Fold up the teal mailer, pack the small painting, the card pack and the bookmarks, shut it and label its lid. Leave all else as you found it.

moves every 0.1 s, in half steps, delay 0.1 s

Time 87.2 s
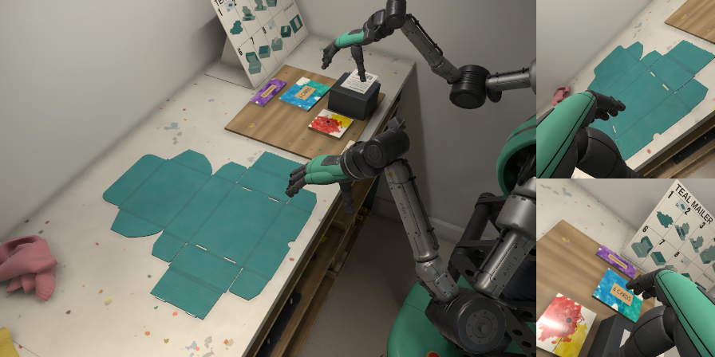C544 R557684546500600500416500554096t515488623i521606624m504606625r487607622l472604602e643689537 L533681422500600500584501445096t515512623i521394624m504394625r487393622l472396602e591690360

hold
R500490500 L502492499
R502474499e497482484 L502476499e502478496
R502462499501500502500e501468473 L502462499501500502500e506458495
R502462499e505462472 L502462499e510454494
R503482500e503476476 L503480500500500500500e507468496
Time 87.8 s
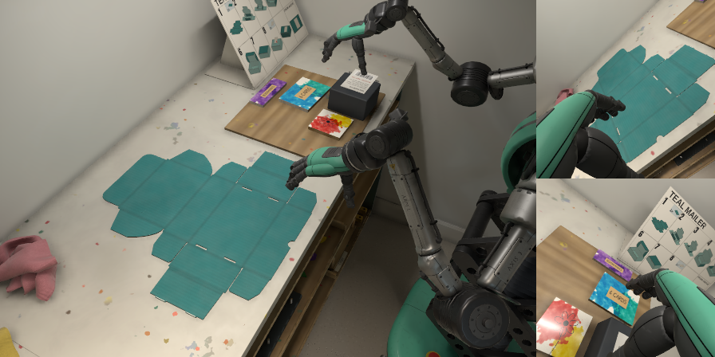C544 R557677546500600501416499554096t515488623i521606624m504606625r487607622l472604602e643683532 L533674421499600501584501445096t515512623i521394624m504394625r487393622l472396602e592683359

R500498500499500498500e497494481 L498496501499500498500
hold
hold
hold
hold
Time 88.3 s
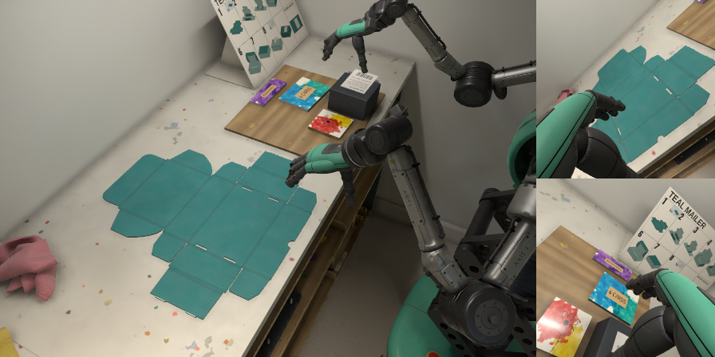C544 R556677546501600500416500554096t515488623i521606624m504606625r487607622l472604602e643682530 L533674422500600500584500445096t515512623i521394624m504394625r487393622l472396602e592681358

B500501500
B503506501
B507515503
B512524504
B516532505
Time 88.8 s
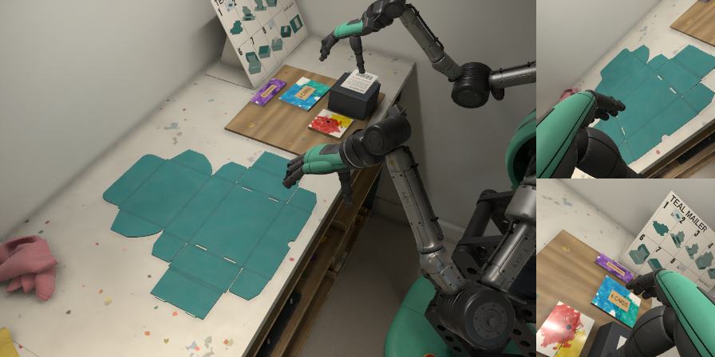C544 R553677543500600500415500553096t515488623i521606624m504606625r487607622l472604602e640682528 L530673419499600500584501446096t515512623i521394624m504394625r487393622l472396602e590681356

B520540507
B523547508
B525552508
B527556509
B529559510
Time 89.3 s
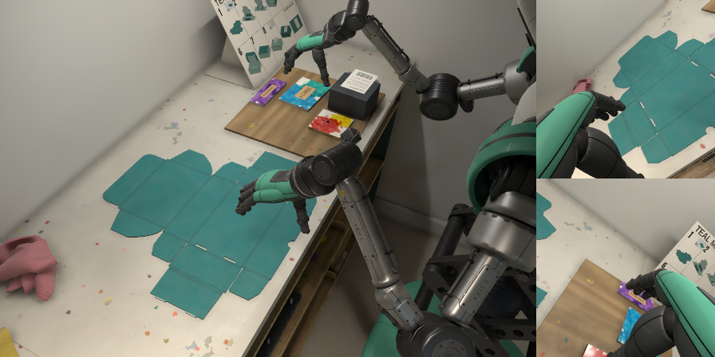C544 R526677525500600500414500551096t515488623i521606624m504606625r487607622l472604602e616682514 L507674400499600500586501448096t515512623i521394624m504394625r487393622l472396602e570681341

B529560510
B529560510
B528558510
R501498502 B527555509
B524551508
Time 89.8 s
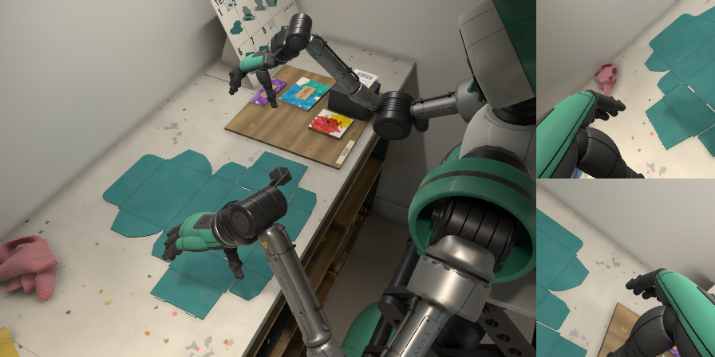C544 R489677498501600500412500547096t515488623i521606624m504606625r487607622l472604602e576682489 L475674372500600501588501452096t515512623i521394624m504394625r487393622l472396602e539681314

B522545508
B518537507
B514529505
B510521503
B506512502
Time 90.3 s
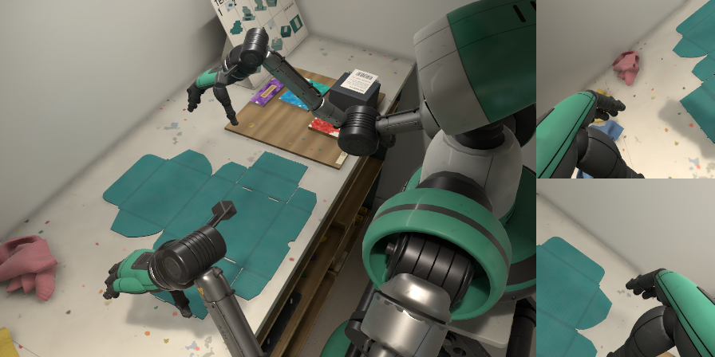C544 R471677483501600500411500545096t515488623i521606624m504606625r487607622l472604602e560682477 L459674357500600501589500454096t515512623i521394624m504394625r487393622l472396602e526681302

hold
hold
hold
hold
hold
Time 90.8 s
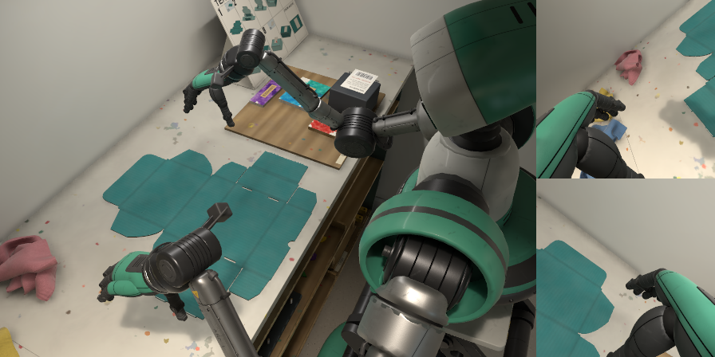C544 R469677482500600500411500545096t515488623i521606624m504606625r487607622l472604602e557682475 L458674356499600500589501454096t515512623i521394624m504394625r487393622l472396602e523681299

hold
hold
hold
hold
Ri498500500m500488501r500494501l500499500
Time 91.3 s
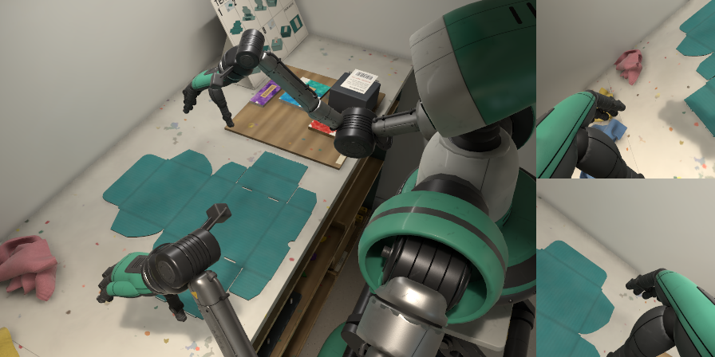C544 R469677482500600500411500545096t515488623i521606624m504606625r487607622l472604602e557682475 L458674356500600500589501454096t515512623i521394624m504394625r487393622l472396602e523681299

Ri496500500m500457488r500467498l502482507
Ri495500500m502442464r502439474l505451500
Rm502458455r502446453l507438474
Ri498500500m502482467r504472453l505459454
Rl503486463
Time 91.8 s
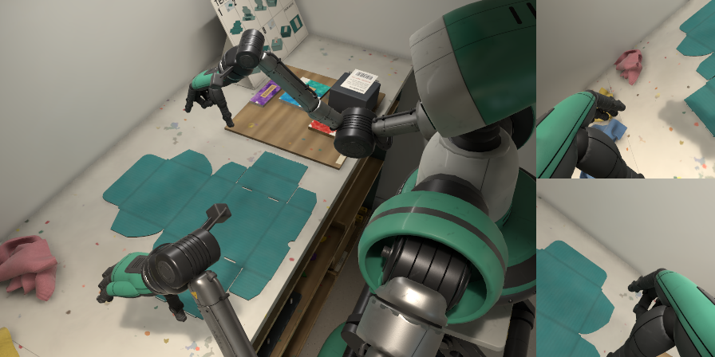C544 R469677482500600500411500545072t515488623i516604624m506545582r490540578l478538579e557682475 L458674356500600500589501454096t515512623i521394624m504394625r487393622l472396602e523681299

Rm500498493r500499492l500501483
Rm500500495r500500498l500500494
Rm500500497r500501496l501500496
Li498500500m500512501r500507501l500501500
Rr500500498 Li496500500m500543488r500533498l502518507
